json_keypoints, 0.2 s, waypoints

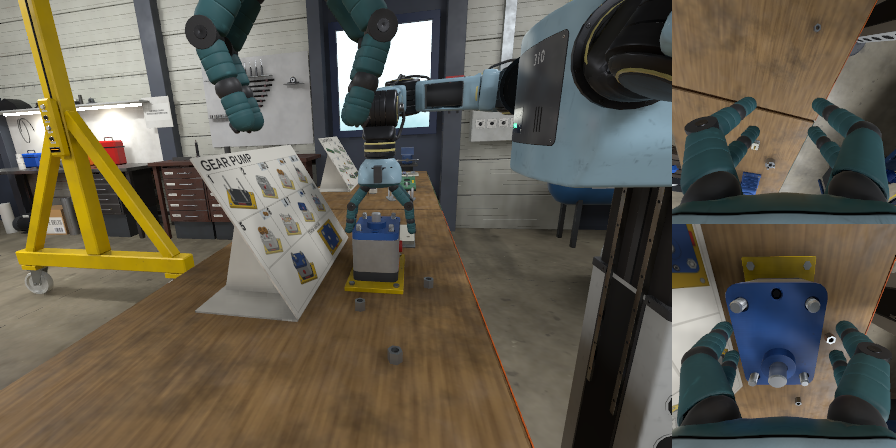R 363 -37 108, 0 0 -100, -100 0 0, 107, tips 19 -61 131, 19 62 131, -19 62 131, -19 -62 132. L 379 376 310, 0 0 -100, -96 -27 0, 57, tips 18 37 131, 19 -36 131, -19 -37 131, -19 37 131. Base. Camera 305 603 294, 22 -94 -27, -98 -22 -5
{"right": {"points": [363.0, -37.0, 228.3, 426.5, -36.9, 108.3, 299.3, -37.3, 108.4], "thumb": [18.6, -61.4, 131.4], "index": [18.6, 62.1, 130.8], "middle": [-18.6, 61.9, 130.8], "ring": [-18.6, -62.0, 131.6]}, "left": {"points": [379.6, 376.3, 430.0, 342.3, 366.0, 310.1, 416.5, 386.9, 310.0], "thumb": [18.3, 36.8, 130.8], "index": [18.6, -36.5, 131.1], "middle": [-18.6, -36.7, 131.3], "ring": [-18.6, 36.5, 131.2]}, "base": [0.0, 0.0, 0.000]}

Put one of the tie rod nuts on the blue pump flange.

{"right": {"points": [363.2, -37.1, 239.1, 426.9, -37.1, 119.2, 300.0, -36.6, 119.0], "thumb": [18.3, -61.8, 131.3], "index": [18.6, 62.0, 130.8], "middle": [-18.6, 61.8, 130.8], "ring": [-18.6, -61.4, 131.5]}, "left": {"points": [379.7, 376.6, 429.8, 342.0, 366.5, 309.8, 417.3, 387.4, 309.8], "thumb": [18.3, 37.3, 130.8], "index": [18.6, -36.6, 131.1], "ring": [-18.6, 37.7, 131.2]}, "base": [-0.1, -0.7, 0.000]}
